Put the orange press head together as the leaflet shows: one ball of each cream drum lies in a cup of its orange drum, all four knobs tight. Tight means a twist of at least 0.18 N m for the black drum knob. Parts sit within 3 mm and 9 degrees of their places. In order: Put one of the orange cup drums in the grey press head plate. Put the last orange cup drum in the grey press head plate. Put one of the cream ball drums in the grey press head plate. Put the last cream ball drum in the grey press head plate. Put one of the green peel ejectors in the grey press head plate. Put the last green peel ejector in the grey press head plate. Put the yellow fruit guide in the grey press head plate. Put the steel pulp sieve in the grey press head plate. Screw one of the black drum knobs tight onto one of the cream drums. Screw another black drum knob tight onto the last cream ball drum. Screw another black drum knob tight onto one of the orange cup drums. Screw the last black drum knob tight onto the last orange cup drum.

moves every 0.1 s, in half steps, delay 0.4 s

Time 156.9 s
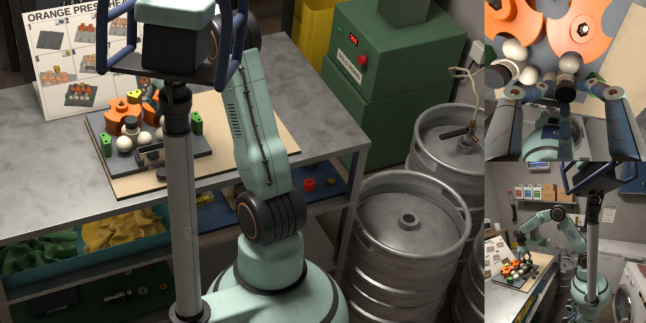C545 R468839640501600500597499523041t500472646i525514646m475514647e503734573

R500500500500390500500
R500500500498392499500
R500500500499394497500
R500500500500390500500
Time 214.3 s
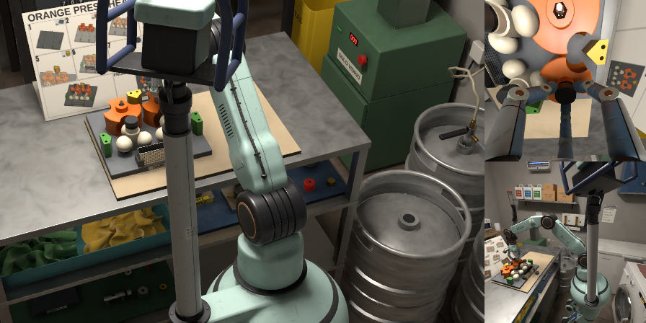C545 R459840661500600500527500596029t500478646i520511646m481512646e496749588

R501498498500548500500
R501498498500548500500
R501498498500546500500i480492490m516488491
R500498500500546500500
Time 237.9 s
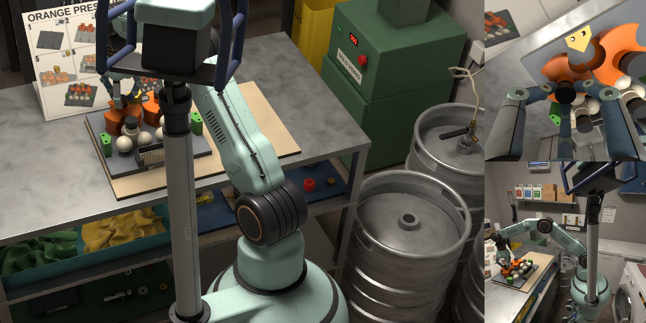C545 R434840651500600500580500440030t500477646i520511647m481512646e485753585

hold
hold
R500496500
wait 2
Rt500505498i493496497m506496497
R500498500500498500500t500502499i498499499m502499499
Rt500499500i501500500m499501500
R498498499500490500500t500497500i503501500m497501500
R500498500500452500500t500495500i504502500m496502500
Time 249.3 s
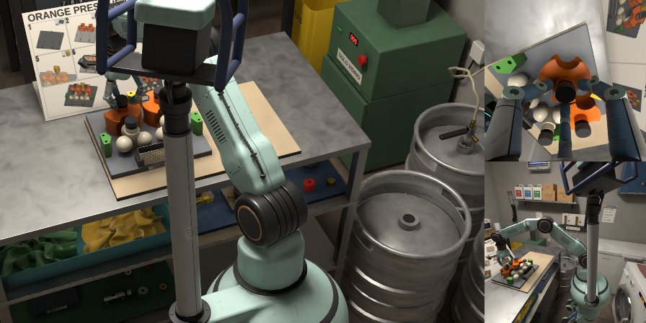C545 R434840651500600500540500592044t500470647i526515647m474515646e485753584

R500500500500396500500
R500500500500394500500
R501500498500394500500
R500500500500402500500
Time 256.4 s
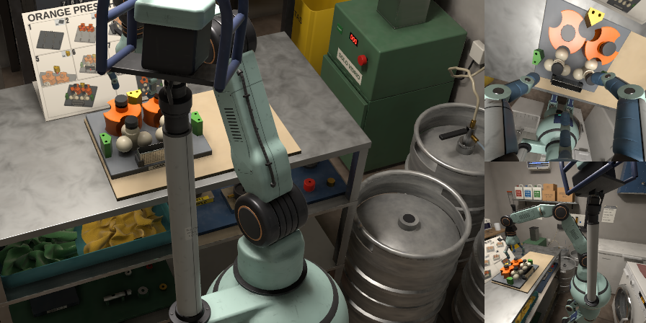C545 R448812633500600500598500519090t500447647i546526647m454526647e500732565

hold
hold
hold
hold
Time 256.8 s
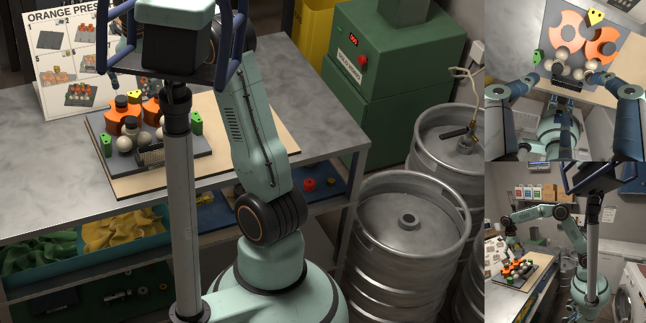C545 R448812633500600500598500519090t500447647i546526647m454526647e500732565

done
